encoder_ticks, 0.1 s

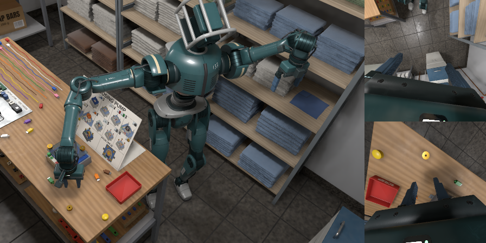R joints 95 93 -112 73 -85 74 1, 314 -659 973, 0 0 -100, -36 -93 0, 41. L joints 141 41 -102 85 127 -115 48, 397 232 1390, 0 0 -100, 0 100 0, 110. Torso joints 495. Base. Camera 1124 -670 2206, -59 36 -72, 40 91 12
3134,3111,773,2884,1076,2892,2055,41,3652,2519,893,3011,3496,734,2595,110,495,0,0,2048

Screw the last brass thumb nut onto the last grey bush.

3052,2984,729,2703,1200,2810,1727,41,3652,2518,892,3010,3496,734,2594,110,495,0,0,2048
